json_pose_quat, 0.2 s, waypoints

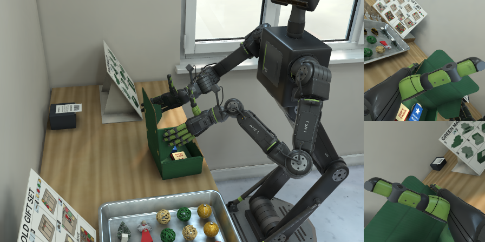R 566 40 1013, 64 70 -30, 66 -71 -26, 96, tips 122 2 32, 26 141 99, 7 144 110, -17 144 98, -39 123 84. L 510 117 1011, 56 -76 -33, -72 -65 26, 96, tips 122 -1 32, 26 -142 99, 7 -147 109, -18 -145 97, -38 -123 85. Base. Camera 802 1416 1791, -20 -84 -51, -98 22 2
{"right": {"position": [0.566, 0.040, 1.013], "rotation": [0.309, -0.776, -0.222, -0.503], "gripper": 0.096, "thumb": [0.122, 0.002, 0.032], "index": [0.026, 0.141, 0.099], "middle": [0.007, 0.144, 0.110], "ring": [-0.017, 0.144, 0.098], "little": [-0.039, 0.123, 0.084]}, "left": {"position": [0.510, 0.117, 1.011], "rotation": [0.330, 0.774, -0.260, 0.474], "gripper": 0.096, "thumb": [0.122, -0.001, 0.032], "index": [0.026, -0.142, 0.099], "middle": [0.007, -0.147, 0.109], "ring": [-0.018, -0.145, 0.097], "little": [-0.038, -0.123, 0.085]}, "base": [0.000, 0.000, 0.000]}

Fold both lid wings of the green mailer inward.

{"right": {"position": [0.551, 0.041, 1.009], "rotation": [0.307, -0.756, -0.231, -0.529], "thumb": [0.122, 0.000, 0.031], "index": [0.027, 0.142, 0.099], "middle": [0.006, 0.141, 0.114], "ring": [-0.017, 0.145, 0.097], "little": [-0.038, 0.123, 0.085]}, "left": {"position": [0.498, 0.113, 1.007], "rotation": [0.331, 0.772, -0.260, 0.476], "thumb": [0.122, 0.000, 0.031], "index": [0.026, -0.141, 0.099], "middle": [0.005, -0.140, 0.114], "ring": [-0.018, -0.146, 0.096], "little": [-0.038, -0.123, 0.084]}, "base": [0.000, 0.000, 0.001]}
